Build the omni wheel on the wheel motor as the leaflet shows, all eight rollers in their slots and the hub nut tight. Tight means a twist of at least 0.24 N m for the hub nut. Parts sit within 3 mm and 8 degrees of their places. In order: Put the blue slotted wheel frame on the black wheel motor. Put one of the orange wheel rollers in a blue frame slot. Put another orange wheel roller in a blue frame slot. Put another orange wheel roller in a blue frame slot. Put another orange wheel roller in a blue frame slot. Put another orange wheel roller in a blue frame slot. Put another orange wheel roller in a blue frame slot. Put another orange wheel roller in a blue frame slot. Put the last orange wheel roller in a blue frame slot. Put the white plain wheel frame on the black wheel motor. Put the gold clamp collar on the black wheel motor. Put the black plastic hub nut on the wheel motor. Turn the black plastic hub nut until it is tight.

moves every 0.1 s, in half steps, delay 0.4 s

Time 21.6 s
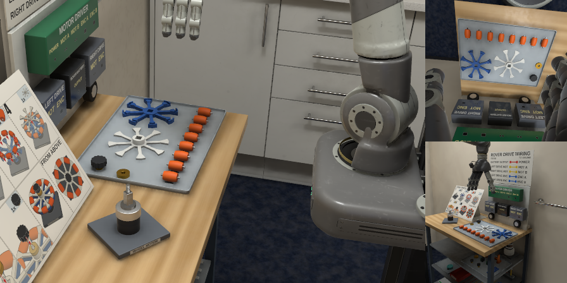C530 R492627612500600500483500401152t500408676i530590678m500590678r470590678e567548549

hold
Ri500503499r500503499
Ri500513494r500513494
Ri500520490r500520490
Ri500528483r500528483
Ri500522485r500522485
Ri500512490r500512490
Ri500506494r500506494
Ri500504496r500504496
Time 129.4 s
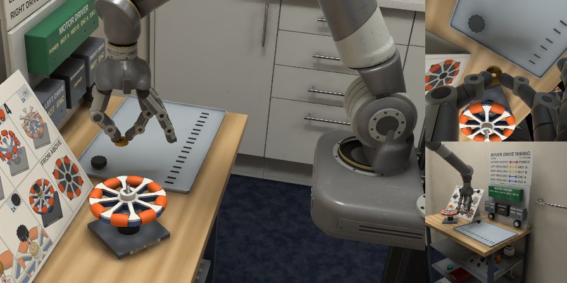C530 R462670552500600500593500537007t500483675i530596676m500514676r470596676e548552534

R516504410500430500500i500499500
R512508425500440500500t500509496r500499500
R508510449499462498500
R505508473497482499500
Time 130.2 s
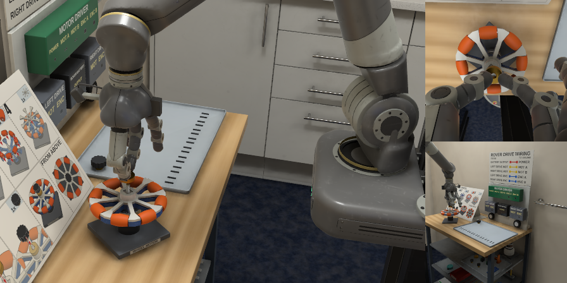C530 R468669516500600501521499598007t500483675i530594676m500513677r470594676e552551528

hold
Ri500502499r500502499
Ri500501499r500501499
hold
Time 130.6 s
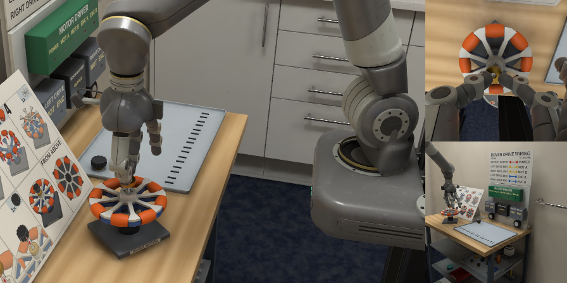C530 R468670515500600500519500598007t500483675i530594676m500513677r470594676e552551528

hold
R499500503i500501500r500501500
R501504506497500504500
R501506506498500505500
R502508504
R500510500
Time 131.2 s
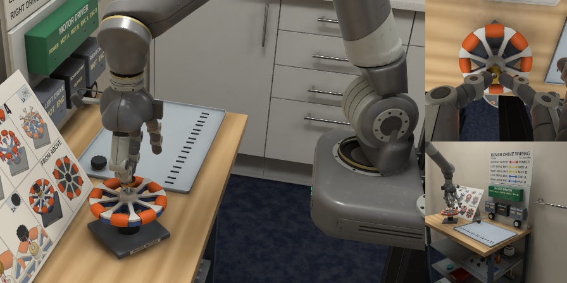C530 R468670515500600500519500598007t500483675i530597675m500514677r470597675e552551528

R500510500
R500510500
R500510500
R500510500
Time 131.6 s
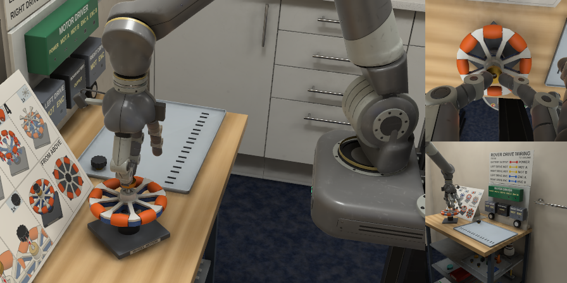C530 R468672516498600499519501598007t500483675i530598675m500514677r470598675e553550529

R500510500
R500508500
hold
hold
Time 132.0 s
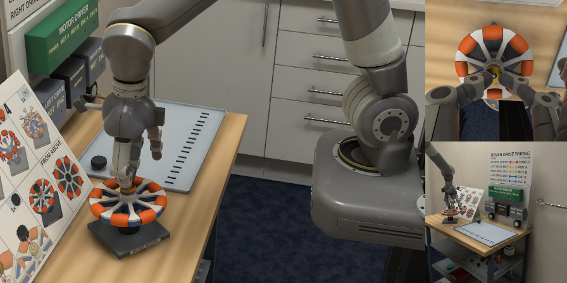C530 R468674516498600499519501598007t500483675i530598675m500514677r470598675e552551529

R501500502
hold
Rt500500499i500503499m500499499r500503499
Rt500494500i500513493m500507500r500513493
Rt500486501i500520487m500515501r500520487
Rt500485502i500520486m500517502r500520486
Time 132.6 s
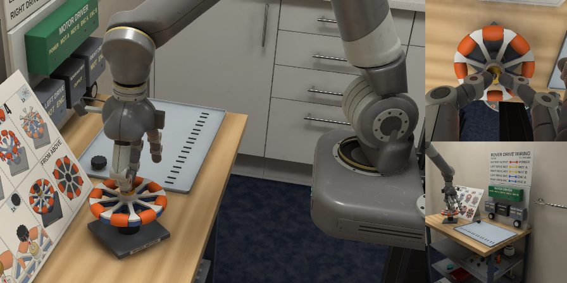C530 R468675516498600499519501598008t500483675i530598675m500514677r470598675e551551529

Rt500488501i500515488r500515488
Ri500509493r500509493
Ri500505496m500503500r500505496
hold
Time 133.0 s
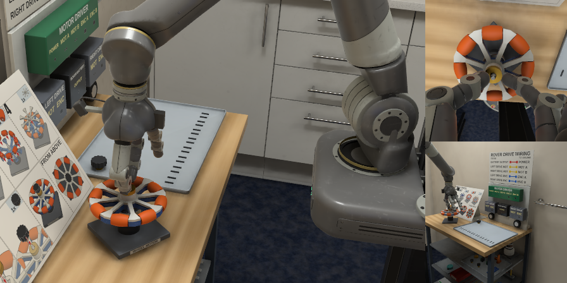C530 R468675516498600499519501598029t500473676i530615664m500525677r470615664e551551529

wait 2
R500496500
R500490500
R499480507500504500500
R493470517500510500500
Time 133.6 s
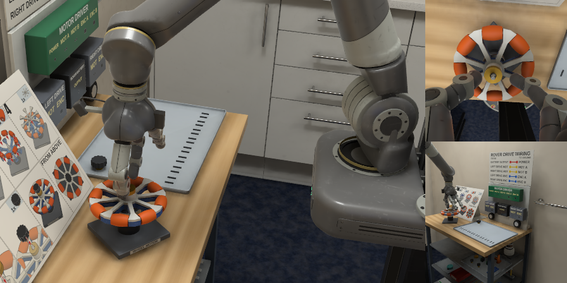C530 R468675516498600499519501598042t500466676i530625657m500532678r470625657e551551529

R483472542500522500500
R469484573500538500500
R465504596499550498500
R465520609499556498500
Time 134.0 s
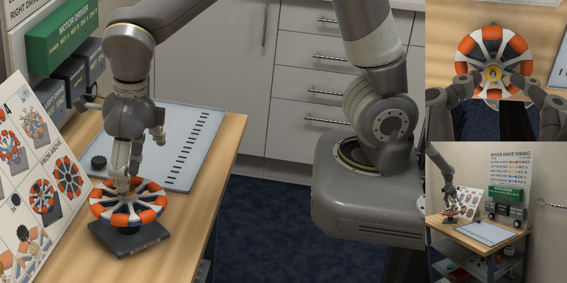C530 R468673516498600499520501598042t500466676i530625657m500532678r470625657e552551529

R466530617501558497500
R469536618502558499500
R464540612500558500500e444530532
R458544604500558500500
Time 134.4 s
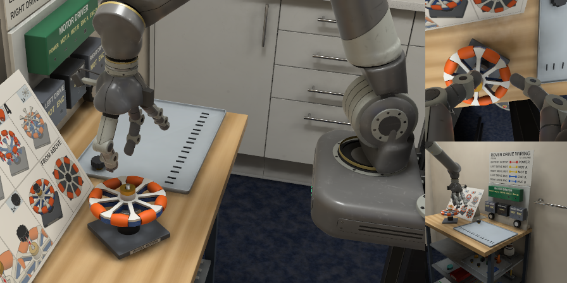C530 R461670534498600499551501586042t500466676i530625657m500532678r470625657e547553532

R454550587502550499500
R457556557502538499500
R469552531501524502500
R482538513502510504500
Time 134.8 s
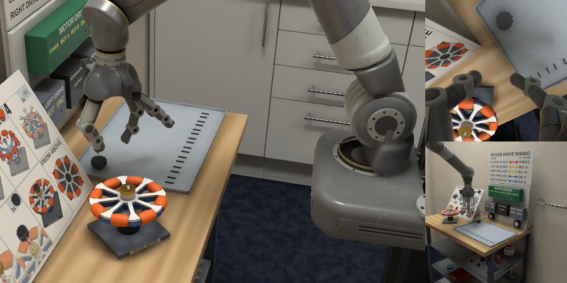C530 R453678560500600500584500555042t500466676i530625657m500532678r470625657e533560539

R495520503501502502500
R499506498501500502500
hold
hold
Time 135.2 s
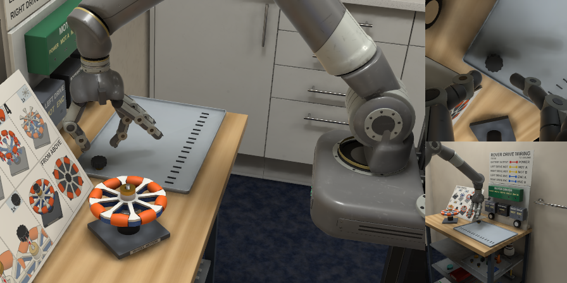C530 R445690572501600500595499531042t500466676i530625657m500532678r470625657e522569542

hold
hold
R500506500
R500512500
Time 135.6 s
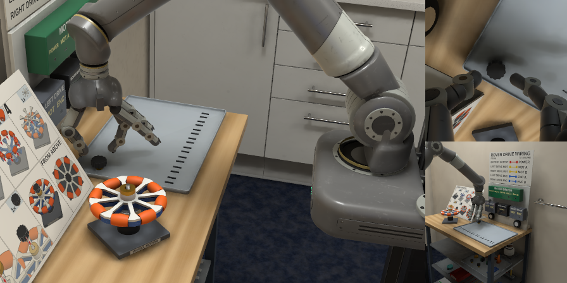C530 R445692572500600500595500531042t500466676i530625657m500532678r470625657e522569542

R500520500
R502526499
R502528499
R500524500
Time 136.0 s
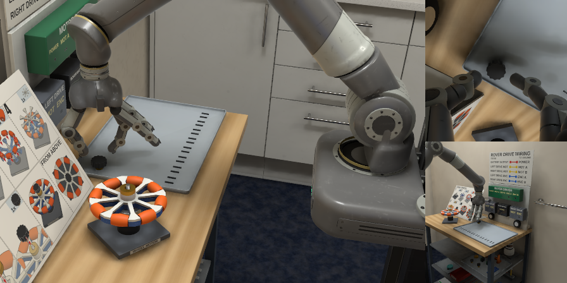C530 R445693572500600500595500531042t500466676i530625657m500532678r470625657e521569542

R500518500
R500512500
R500506500
hold
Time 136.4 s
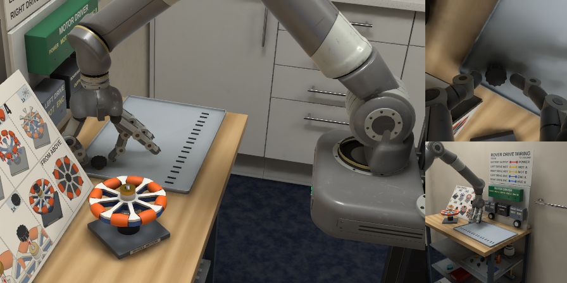C530 R445699571500600500595500531042t500466676i530625657m500532678r470625657e519572542

hold
Rt500504500m500496500
Rt500505500m500495500
Rt500505500m500495500
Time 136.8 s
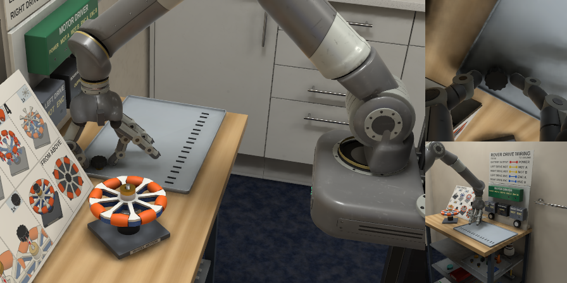C530 R445700571500600500595500531042t500466676i530625657m500532678r470625657e518572542

Rt500505500m500495500
Rt500505500m500495500
Rt500501500m500499500
Rt500504498i500497502m500492497r500497502
Rt500509497i500493506m500486495r500493506
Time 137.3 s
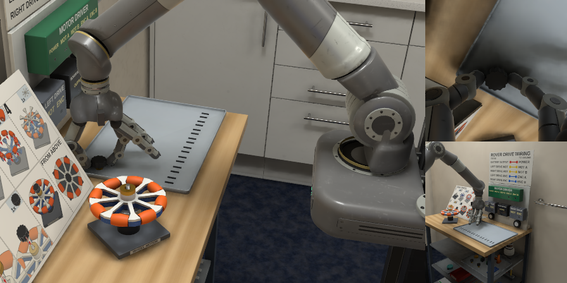C530 R445700571500600500595500531032t500471676i530625657m500527678r470625657e518572542

Rt500512496i500493506m500482494r500493506
R501494502i500492506r500492506
R501484502i500492506r500492506
R503466501500494500500i500492506r500492506
R506452499500486500500i500492505r500492505
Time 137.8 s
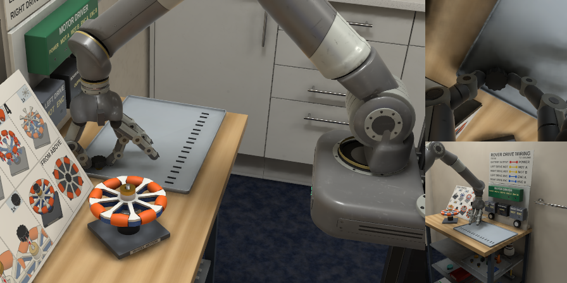C530 R445700571500600500595500531029t500472676i530619661m500525678r470619661e518572542

R520448499500468500500i500492505r500492505
R530454501499446498500i500492505r500492505
R536462496499430498500i500492505r500492505
R537470493500422500500i500492504r500492504
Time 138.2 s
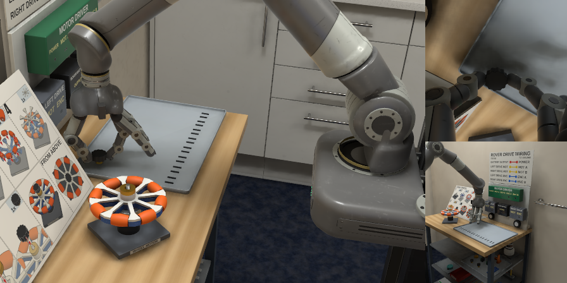C530 R445694572500600500593500536029t500473675i530610668m500525678r470610668e522569542

R535474485500418500500
R532476480499418498500i500496502r500496502
R531476476499418498500i500497501r500497501
R527476473499418498500e536482509
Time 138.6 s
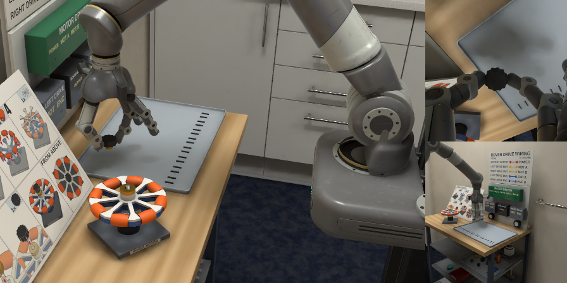C530 R452686571500600500570500572029t500473675i530602673m500525678r470602673e529563543

R523478471499418498500e533484508
R522482469499418498500
R519482466499418498500
R517480467499418498500
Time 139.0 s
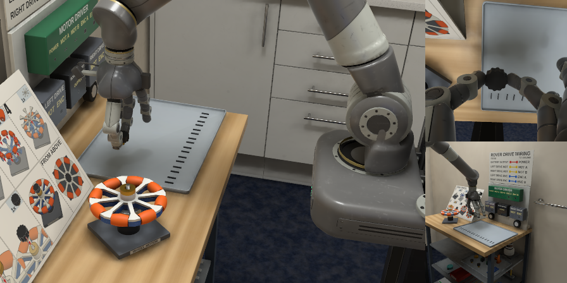C530 R459680566499600500512500599029t500473675i530596676m500525678r470596676e538558545

R516482465499418498500
R514484464500418500500
R512486465500418500500
R511486463499418498500
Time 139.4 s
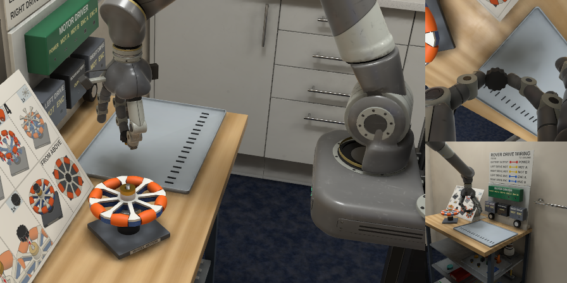C530 R464675558500600500443500582029t500473675i530595676m500525678r470595676e547553545

R509486464499418498500
R506486466500418500500
R506488466500420500500
R506490463499418498500
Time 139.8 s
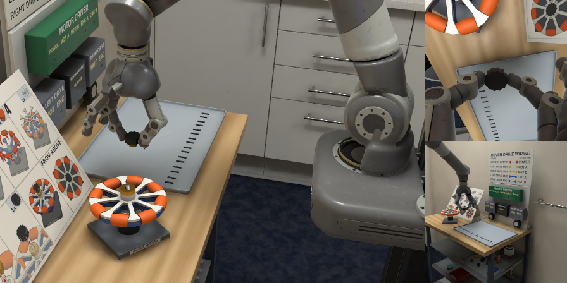C530 R467672551500600500408500539029t500473675i530595676m500525678r470595676e551552545

R505490464499418498500
R501490466500418500500
R500492464500418500500
R500492464500418500500
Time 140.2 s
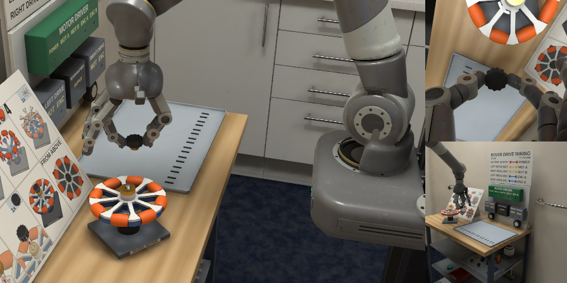C530 R468669543500600500403500476029t500473675i530595676m500525678r470595676e554551544

R500492464500418500500
R500492464499420498500
R497494463499420498500e494504510
R497496463500418500500e494504510
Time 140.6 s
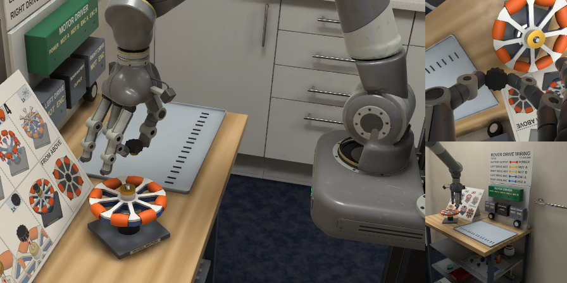C530 R469667534500600500444500417029t500473675i530595676m500525678r470595676e555550543

R498496465500418500500
R497494463500418500500
R497496463500418500500
R498500465500422500500
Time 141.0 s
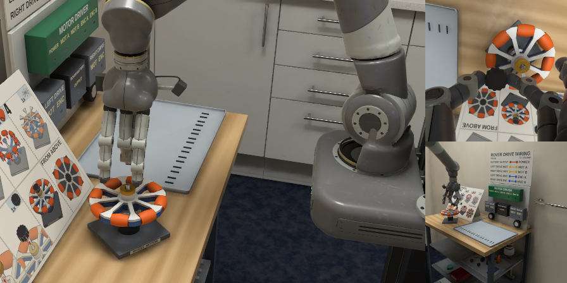C530 R468666526500600500505500400029t500473675i530595676m500525678r470595676e554551544

R498510470500436500500
R500518478498454501500
R501520488498474501500
R501518497
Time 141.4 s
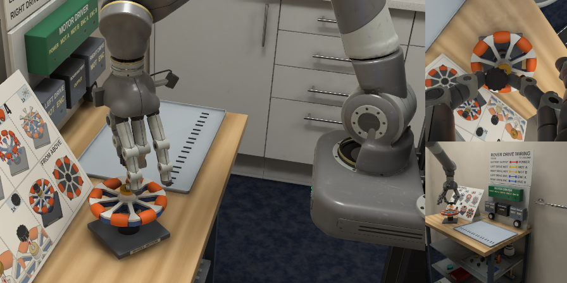C530 R468665519500600500558500418029t500473675i530595676m500525678r470595676e552551545

R499510498500498500500
hold
hold
hold
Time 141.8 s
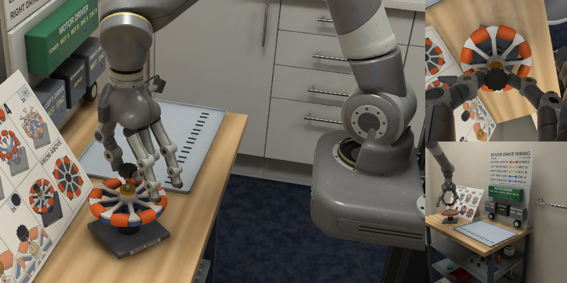C530 R468669515500600500580500439029t500473675i530595676m500525678r470595676e549553546

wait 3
R500502500
R500506500
R501510502
R501510502
R500508500
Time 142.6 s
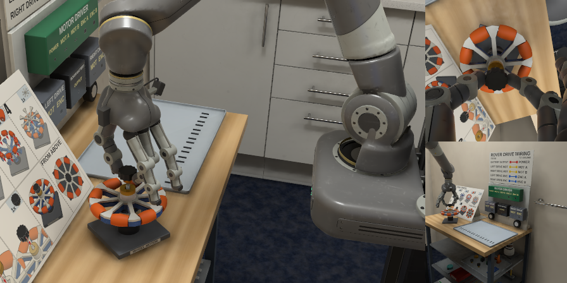C530 R468670515500600500580500440029t500473675i530595676m500525678r470595676e548553547

R500506500
R501506502
R501506502
R500504500
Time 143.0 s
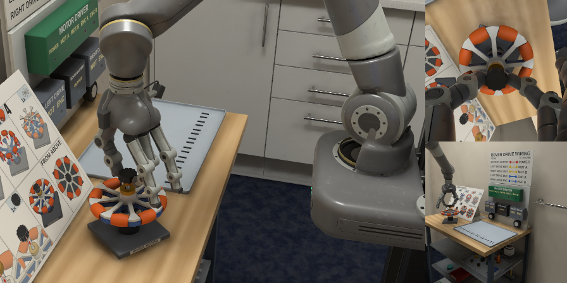C530 R468672515500600500580500440029t500473675i530595676m500525678r470595676e547554547

hold
hold
R500502500500522500500
R500502500500550500500
